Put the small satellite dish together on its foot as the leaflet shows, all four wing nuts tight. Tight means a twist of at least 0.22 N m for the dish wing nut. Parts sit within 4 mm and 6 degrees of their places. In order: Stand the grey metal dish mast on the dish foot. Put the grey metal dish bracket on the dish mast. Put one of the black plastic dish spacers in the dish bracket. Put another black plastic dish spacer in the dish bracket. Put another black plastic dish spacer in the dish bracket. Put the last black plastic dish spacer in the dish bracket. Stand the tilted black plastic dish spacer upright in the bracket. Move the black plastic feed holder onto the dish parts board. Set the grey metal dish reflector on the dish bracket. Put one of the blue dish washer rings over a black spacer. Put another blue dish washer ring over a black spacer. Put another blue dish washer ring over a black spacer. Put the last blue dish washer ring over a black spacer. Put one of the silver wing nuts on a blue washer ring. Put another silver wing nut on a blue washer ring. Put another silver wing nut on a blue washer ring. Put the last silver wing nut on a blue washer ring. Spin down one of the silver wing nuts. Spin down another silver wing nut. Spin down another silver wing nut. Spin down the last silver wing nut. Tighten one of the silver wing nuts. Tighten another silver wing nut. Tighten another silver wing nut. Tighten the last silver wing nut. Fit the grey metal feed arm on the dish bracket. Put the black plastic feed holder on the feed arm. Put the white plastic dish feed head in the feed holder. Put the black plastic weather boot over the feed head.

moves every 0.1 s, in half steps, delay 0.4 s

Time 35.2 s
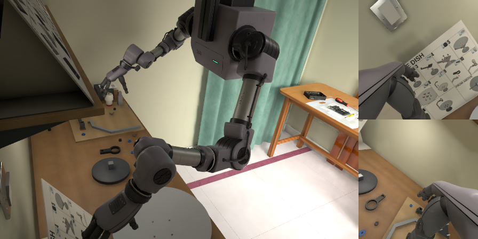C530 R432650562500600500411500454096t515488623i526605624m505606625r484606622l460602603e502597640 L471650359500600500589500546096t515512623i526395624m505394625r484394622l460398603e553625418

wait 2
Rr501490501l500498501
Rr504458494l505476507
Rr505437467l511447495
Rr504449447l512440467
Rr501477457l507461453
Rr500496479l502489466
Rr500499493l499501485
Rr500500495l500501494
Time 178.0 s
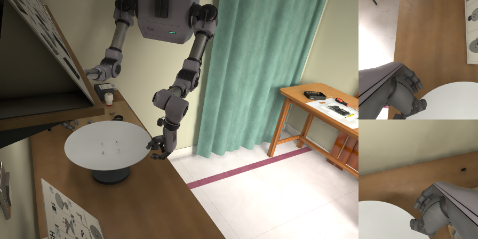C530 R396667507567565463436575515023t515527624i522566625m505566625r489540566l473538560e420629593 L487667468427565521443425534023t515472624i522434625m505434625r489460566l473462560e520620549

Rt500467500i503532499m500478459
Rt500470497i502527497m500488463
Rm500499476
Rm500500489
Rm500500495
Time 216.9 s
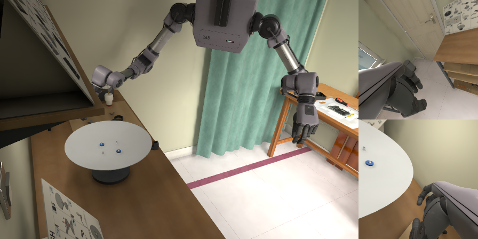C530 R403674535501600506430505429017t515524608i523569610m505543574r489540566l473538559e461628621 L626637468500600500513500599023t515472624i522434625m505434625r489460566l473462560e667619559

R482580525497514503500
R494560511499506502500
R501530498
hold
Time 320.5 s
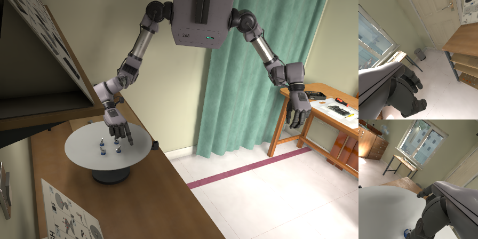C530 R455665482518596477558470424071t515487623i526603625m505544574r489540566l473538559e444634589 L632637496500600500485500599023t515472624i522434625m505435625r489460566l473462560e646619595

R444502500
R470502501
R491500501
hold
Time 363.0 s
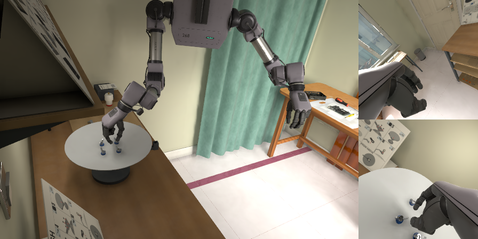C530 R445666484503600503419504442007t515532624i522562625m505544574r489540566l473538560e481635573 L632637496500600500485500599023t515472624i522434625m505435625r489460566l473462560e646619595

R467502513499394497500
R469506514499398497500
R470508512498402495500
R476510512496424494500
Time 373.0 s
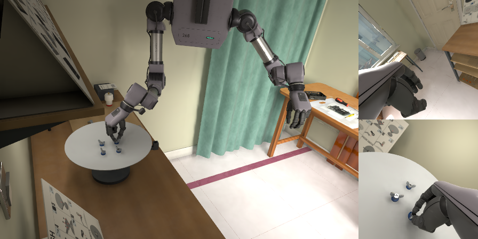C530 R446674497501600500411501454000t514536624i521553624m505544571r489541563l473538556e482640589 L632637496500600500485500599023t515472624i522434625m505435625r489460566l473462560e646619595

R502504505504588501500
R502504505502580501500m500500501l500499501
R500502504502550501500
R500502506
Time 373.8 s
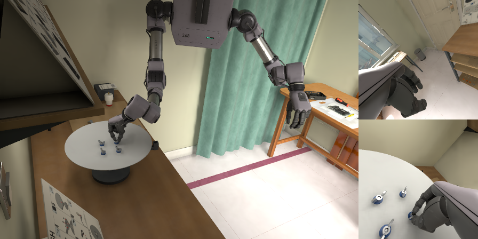C530 R446674497500600500418500557000t514535624i521554624m505543573r489540564l473537558e483629562 L632637496500600500485500599023t515472624i522434625m505435625r489460566l473462560e646619595

R500502504500486500500t501500500i501505501
R500500504500472500500t501498500i501507501m500500501r500500501l500500501
R500488504501460498500t501496500i501507501r500500502
R499476502501450498500i500505501
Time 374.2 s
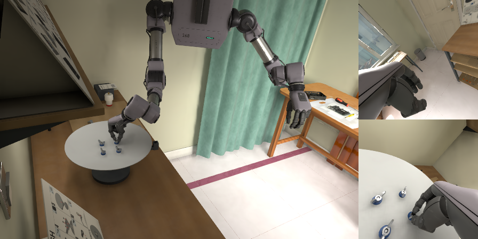C530 R446674497500600500418500557000t514535624i521553624m505543573r489540564l473537558e483629562 L632637496500600500485500599023t515472624i522434625m505435625r489460566l473462560e646619595

R496474499499444497500t500498500i500502501
R494478498500440496500
R495482496500424496500
R496486494497408497500
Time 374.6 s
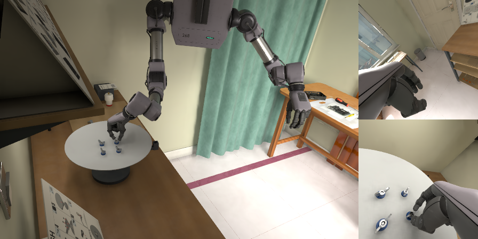C530 R446671498501600501405501533005t515532624i522561625m505543574r489540566l473537559e484632569 L632637496500600500485500599023t515472624i522434625m505435625r489460566l473462560e646619595

R499490497496402499500
R499492497498400499500
R501492496498396499500
R502494494498398499500
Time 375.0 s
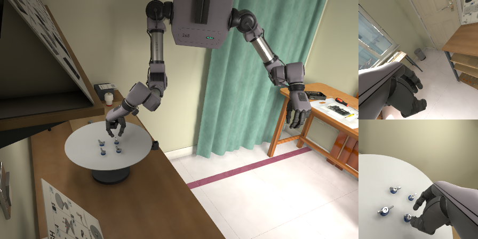C530 R445668497504600502401504486006t515532624i522562626m505543574r489540566l473537559e484636576 L632637496500600500485500599023t515472624i522434625m505435625r489460566l473462560e646619595

R504496495498400499500
R505496498499398497500
R505496498499398497500
R505498498501396498500
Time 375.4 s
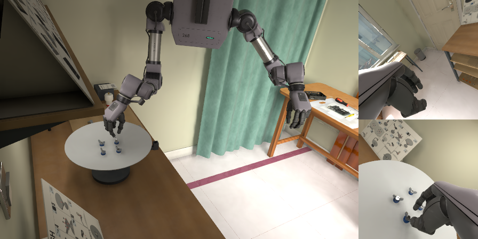C530 R445666496502600503438504422006t515532624i522562626m505543574r489540566l473537559e477640589 L632637496500600500485500599023t515472624i522434625m505435625r489460566l473462560e646619595

R504500500501396498500
R504502501501398496500
R502504501502400494500
R500504500500400494500
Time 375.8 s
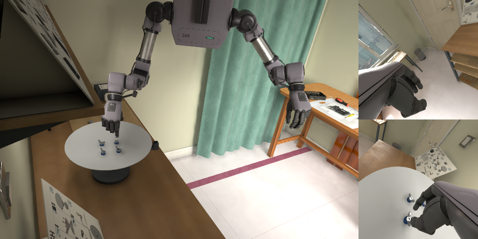C530 R446665496499600504508504400006t515532624i522562626m505543574r489540566l473537559e459639594 L632637496500600500485500599023t515472624i522434625m505435625r489460566l473462560e646619595

R497506501498402493500
R497508501500410494500
R497508501500428494500
R500506500500452496500
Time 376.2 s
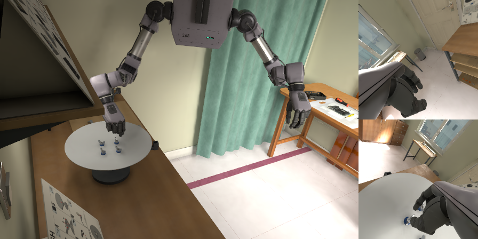C530 R447666496497600503575504434006t515532624i522562626m505543574r489540566l473537559e443633588 L632637496500600500485500599023t515472624i522434625m505435625r489460566l473462560e646619595

R499504502501474498500
hold
hold
hold
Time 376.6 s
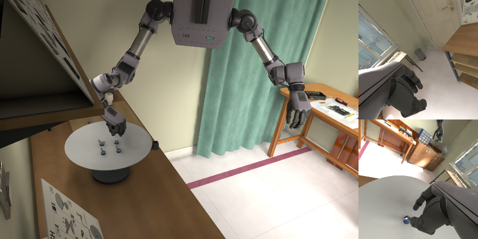C530 R447668496500600500599500487006t515532624i522562626m505543574r489540566l473537559e442627574 L632637496500600500485500599023t515472624i522434625m505435625r489460566l473462560e646619595

R499506497503508499500
R498512495500516500500
R497518497500520500500
R496522499500520500500
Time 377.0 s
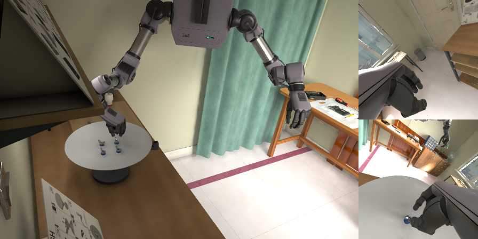C530 R447668496500600500600500495006t515532624i522562626m505543574r489540566l473537559e443626570 L632637496500600500485500599023t515472624i522434625m505435625r489460566l473462560e646619595

R497522501500520500500
R497520501500524500500t500501500i500498500
R497516501500546500500i500498499
R498506499499570502500t500506499i499494498m500500499r500500498l500500499
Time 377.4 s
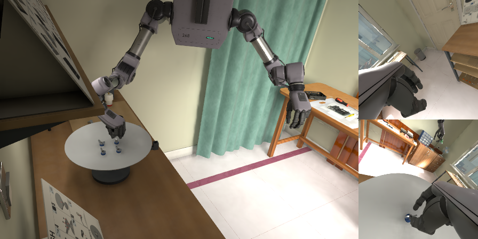C530 R446671495501600501599500484006t515532624i522562626m505543574r489540566l473537559e442626572 L632637496500600500485500599023t515472624i522434625m505435625r489460566l473462560e646619595

R497500501499578502500t500502500i500498500m500500501r500499500l500501500
R497500501500582500500i500498500m500500501
R497500501498584499500t501504499i500495499m500500498r500500498l500500498
R497500501497582501500t501507498i500492497r500500497
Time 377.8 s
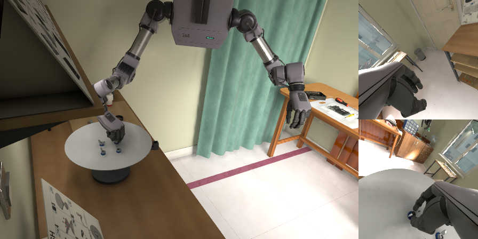C530 R445675495500600501590500457004t515532624i522560625m505543574r489540566l473537559e441629578 L632637496500600500485500599023t515472624i522434625m505435625r489460566l473462560e646619595

R497500501499582502500t501506498i500494498m500500497l500500497
R498500499499580502500m500500497r500500497l500500498
R499500502499582502500t501504499m500500497r500500497l500500498
R499500502501582503500t501504499i500495498m500500497l500500498
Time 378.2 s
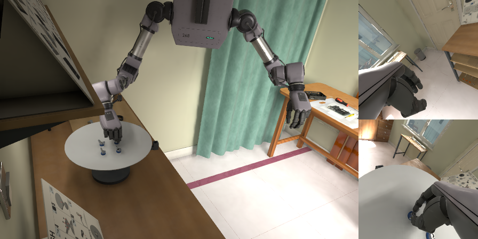C530 R445675495501600501549500413001t515535624i521558625m505544573r489540565l473538558e444634592 L632637496500600500485500599023t515472624i522434625m505435625r489460566l473462560e646619595

R499500502502582501500t501505499i499494498m500500497r500500497l500500498
R499500502502582501500
R499500502501582503500m500500497r500501498l500501498
R501500503501580503500
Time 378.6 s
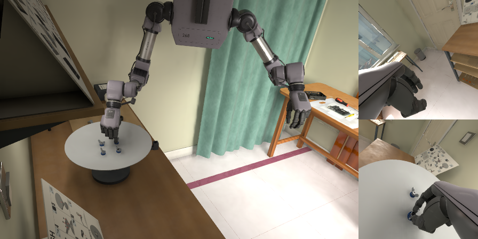C530 R445675496501600500491500400000t515537623i521557625m505544569r489540561l473538555e458640598 L632637496500600500485500599023t515472624i522434625m505435625r489460566l473462560e646619595

R501502503501582503500m500500497r500501498l500501498
R501502503501582503500t502501500i500496499m500501498r500501499l500501499
R503502503502582501500i500497499m500501499r500502499
R504502501502582501500t502499501i500498500m500500501r500501501l500500501
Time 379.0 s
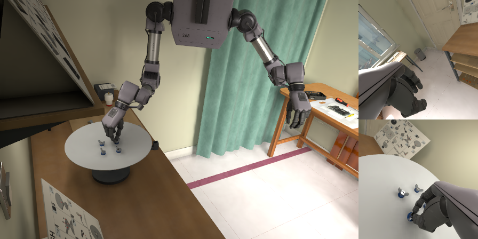C530 R445674496501600500435501424000t514539623i521555624m505544566r488540558l473538553e474641594 L632637496500600500485500599023t515472624i522434625m505435625r489460566l473462560e646619595

R504502501504582501500t502498501i500499500m500500503r500500502l500500502
R504502501502584501500t503497501i500501500m500499504r500499503l500499503
R504502501503584499500t503497501m500500504r500499503l500499503
R504502501503576499500i500501500m500500503r500499503
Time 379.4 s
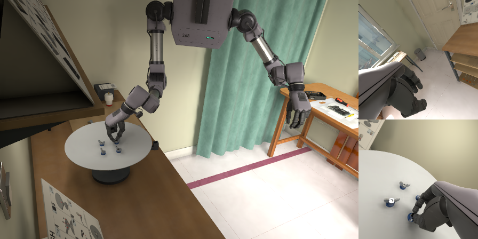C530 R445674497501600499403501475000t513540623i521555625m505544564r488542557l472539552e483639584 L632637496500600500485500599023t515472624i522434625m505435625r489460566l473462560e646619595

R504502500503548499500m500500503r500499503l500500502
R504502501503518499500t505495502l500500502
Ri500501500m500500502r500500502
Rm500500502
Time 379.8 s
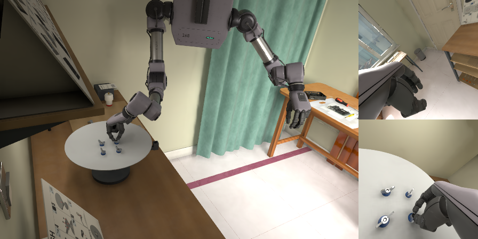C530 R445674497500600500406500535000t511540622i521556625m505544568r488541560l473538555e484633570 L632637496500600500485500599023t515472624i522434625m505435625r489460566l473462560e646619595

R504502501501502498500l500499501
R504502500501514498500r500500501
R504502500501524498500
R504502500503518499500i500501501
Rm500500501
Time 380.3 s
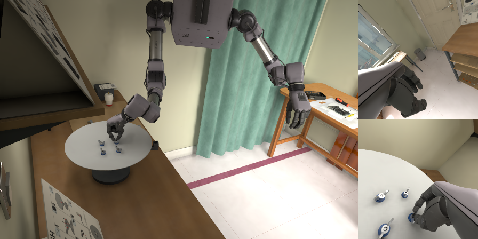C530 R445674497500600500412500548000t510541622i521556625m505544572r489541563l473538557e483630564 L632637496500600500485500599023t515472624i522434625m505435625r489460566l473462560e646619595

R504502501501502498500
hold
hold
R503502499501468498500i500502500
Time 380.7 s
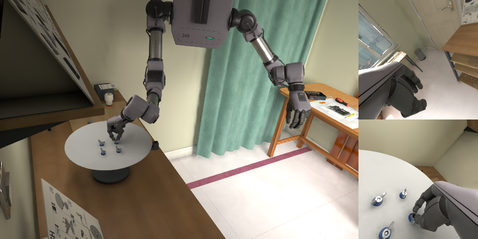C530 R445674497500600500418499558000t509541622i521556625m505544572r489541564l473537558e482628562 L632637496500600500485500599023t515472624i522434625m505435625r489460566l473462560e646619595

R503498499501436498500t505494502i500503500r500500501l500500501
R502488501501430498500t505492502i501504500m500500501
R500478500501440498500t503491502i501504501r500499502l500500501
R499474497501444496500i500503500l500500501
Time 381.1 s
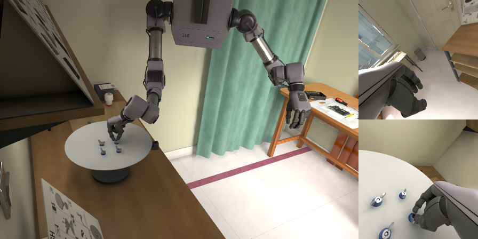C530 R445674497500600500418500558000t509541622i521556625m505544573r489541564l473537558e482628562 L632637496500600500485500599023t515472624i522434625m505435625r489460566l473462560e646619595

R498478499502440494500
R499482497500424494500i500501500
R499486497501406492500
R501490498502398494500
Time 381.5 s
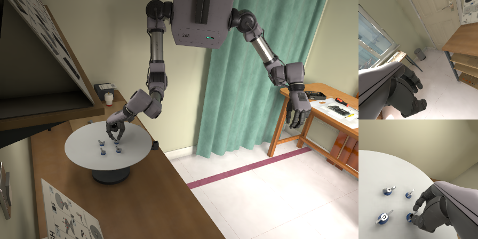C530 R445671497501600501401501511004t515533624i522560626m505544574r489540566l473537559e485635574 L632637496500600500485500599023t515472624i522434625m505435625r489460566l473462560e646619595

R501492496500398496500
R504494495500398496500
R501494496499398497500
R501496496497398497500
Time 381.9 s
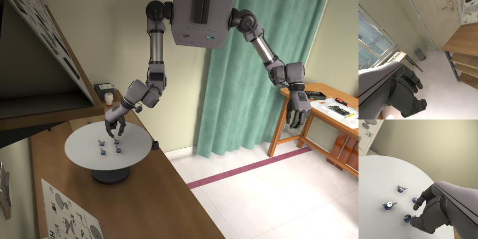C530 R445668496504600504408506461006t515532625i522562626m505544574r489540566l473537560e482638582 L633637496500600500485500599023t515472624i522434625m505435625r489460566l473462560e646619595

R503498497498396495500
R503500499500396496500
R503498499500396496500
R503500499500400496500
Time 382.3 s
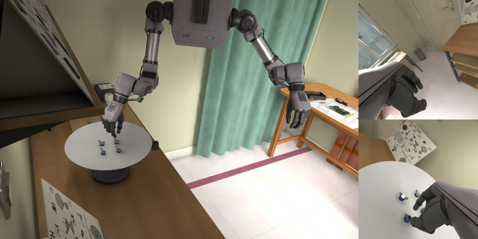C530 R446666496502600507460507409006t515532625i522562626m505544574r489540566l473537560e469640591 L632637496500600500485500599023t515472624i522434625m505435625r489460566l473462560e646619595

R501504498500400494500
R500506500500398494500
R498504499498398493500
R498506499498402493500
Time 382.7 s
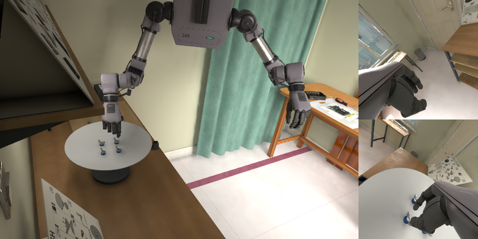C530 R446666495497600506544507411006t515532625i522562626m505544574r489540566l473537560e446634589 L632637496500600500485500599023t515472624i522434625m505435625r489460566l473462560e646619595

R498506499498410493500
R499504502498428493500
R499502502500448494500
R499502502501472496500
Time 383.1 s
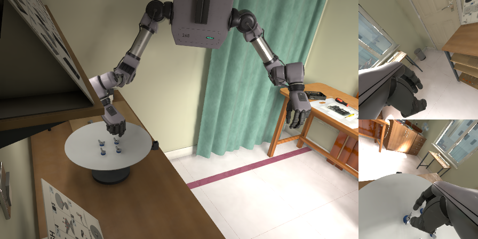C530 R446667495496600503590504457006t515532625i522562626m505544574r489540566l473537560e441629579 L632637496500600500485500599023t515472624i522434625m505435625r489460566l473462560e646619595

hold
R499500502502500501500
hold
R500500500502504501500
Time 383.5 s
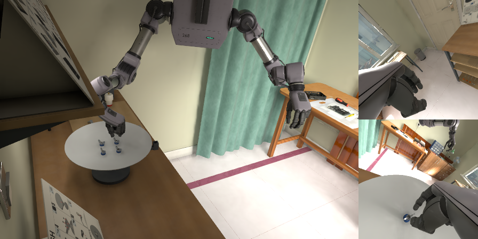C530 R446668495501600499600500509006t515532625i522562626m505544574r489540566l473537560e445624566 L632637496500600500485500599023t515472624i522434625m505435625r489460566l473462560e646619595

R503498499501526503500
R502494501502552505500
R501492503504576506500
R502492501502590505500
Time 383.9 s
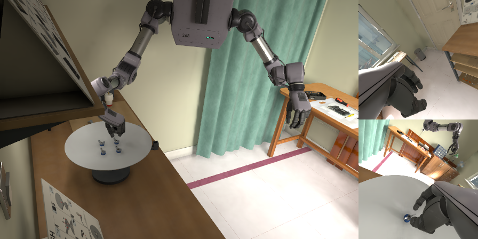C530 R446668495501600500599499513006t515532625i522562626m505544574r489540566l473537560e445623564 L632637496500600500485500599023t515472624i522434625m505435625r489460566l473462560e646619595

R503492499502598505500
R502494501500598504500
R501496498499600504500
R500498500499600504500
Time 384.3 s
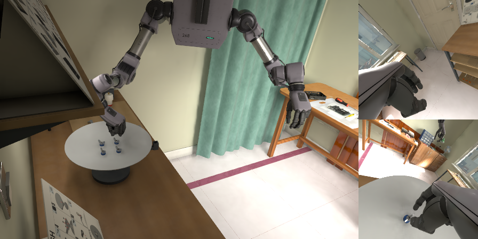C530 R446667495498600503597503478006t515532625i522562626m505544574r489540566l473537560e442627573 L632637496500600500485500599023t515472624i522434625m505435625r489460566l473462560e646619595

R497500501499600504500
R497502503497598501500
R497504503497598503500
R497504503499598504500
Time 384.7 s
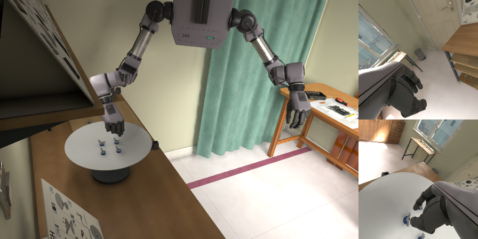C530 R446666495498600506550507414006t515532625i522562626m505544574r489540566l473537560e447635590 L632637496500600500485500599023t515472624i522434625m505435625r489460566l473462560e646619595

R499508504499600504500
R497508503498600506500
R499508504500594506500
R500508504500588506500
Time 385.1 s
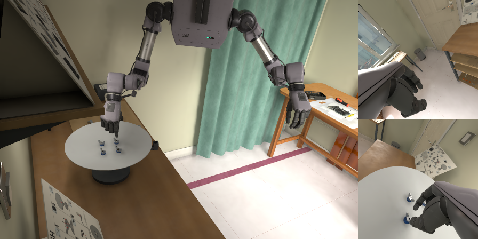C530 R446666496502600505487505401006t515532625i522562626m505544574r489540566l473537560e461639593 L632637496500600500485500599023t515472624i522434625m505435625r489460566l473462560e646619595

R501506503498568506500
R501506503498546506500
R499504502501524503500
R502502501
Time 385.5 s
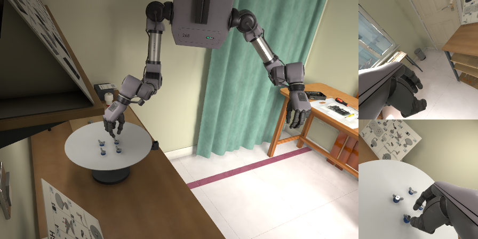C530 R445667496503600502425504434006t515532625i522562626m505544574r489540566l473537560e479640588 L632637496500600500485500599023t515472624i522434625m505435625r489460566l473462560e646619595

hold
hold
R500506500500504500500
R500512500500508500500
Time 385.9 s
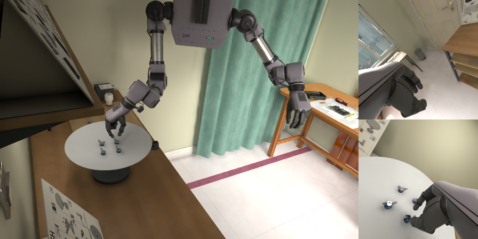C530 R445668497501600500406501467006t515532625i522562626m505544574r489540566l473537560e484638583 L632637496500600500485500599023t515472624i522434625m505435625r489460566l473462560e646619595

R502516501500508500500
R502518501500508500500
R499522502500508500500
R499520502500512500500t500503500i500498500
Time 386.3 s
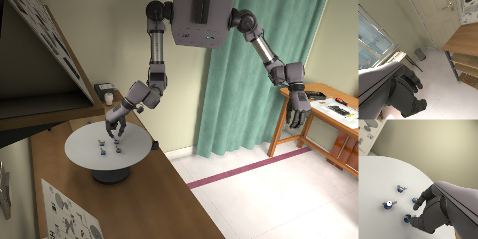C530 R445669497501600500405501469006t515532625i522562626m505544574r489540566l473537560e484638583 L632637496500600500485500599023t515472624i522434625m505435625r489460566l473462560e646619595

R499514502500530500500t500503499i500498499
R502504501500548500500t500507498i499494498m500500498r500501498l500500498
R502500501502556501500t500501500i500498500m500500501r500501500l500501500
R500498500501558503500t500503500i500498500m500499500r500500499l500500499
